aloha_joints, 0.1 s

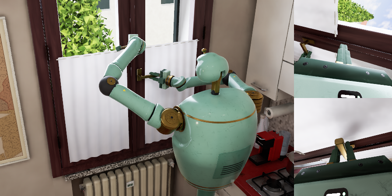R joints 91 21 -96 97 7 -52 26, 599 50 1617, 85 52 2, 0 5 -100, 17. L joints 133 50 -95 102 -128 67 119, 544 210 1850, 94 -21 -27, 25 -13 96, 0. Torso joints 755. Camera -1184 898 2423, 82 -37 -44, -42 -91 0
[2.322, 0.871, -1.658, 1.773, -2.230, 1.171, 2.070, 0.00, 1.596, 0.368, -1.681, 1.691, 0.117, -0.913, 0.452, 0.16, 0.755]

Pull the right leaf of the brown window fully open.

[2.321, 0.877, -1.659, 1.781, -2.233, 1.170, 2.073, 0.00, 1.649, 0.381, -1.719, 1.690, 0.129, -0.838, 0.418, 0.00, 0.757]
